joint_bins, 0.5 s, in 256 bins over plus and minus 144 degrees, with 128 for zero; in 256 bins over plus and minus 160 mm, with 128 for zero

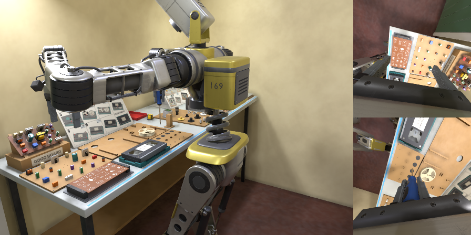R joints 93 41 -87 129 -86 93 -38, 318 -116 1011, 0 -1 -100, 81 59 0, 25. L joints 70 86 -58 119 95 -102 -58, 335 383 1043, 0 0 -100, 100 -1 0, 110. Torso joints 441. Base. Camera -421 881 1304, 52 -80 -30, -84 -54 -2

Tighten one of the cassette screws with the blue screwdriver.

127 114 129 126 127 128 89 35 128 128 128 128 128 128 128 255 128 128 128 128
